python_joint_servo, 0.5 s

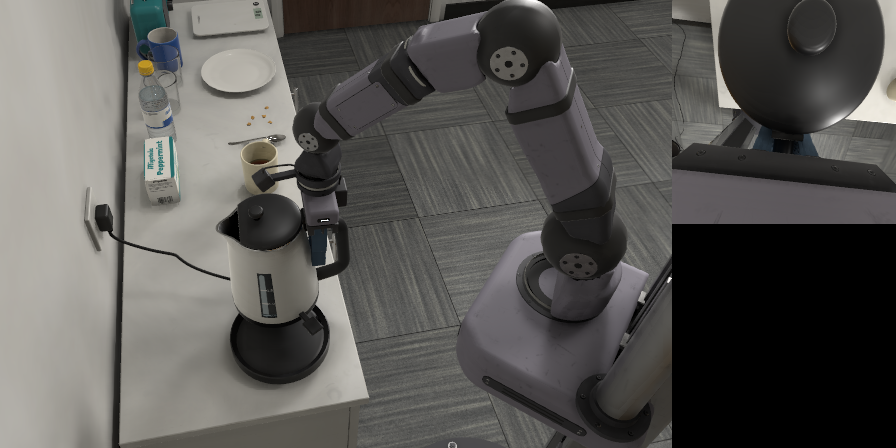R joints -12 23 113 1 43 -31, 441 80 164, 1 1 -100, 68 -74 0, 24. Torso joints 855. Camera 41 641 1007, 36 -56 -75, -83 -55 1
arm.servo_j([-0.201, 0.397, 1.973, 0.009, 0.755, -0.547])
arm.gripper.move(0.024)
torso.move(0.855)

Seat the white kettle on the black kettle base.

arm.servo_j([-0.338, 0.342, 2.130, 0.033, 0.629, -0.431])
arm.gripper.move(0.000)
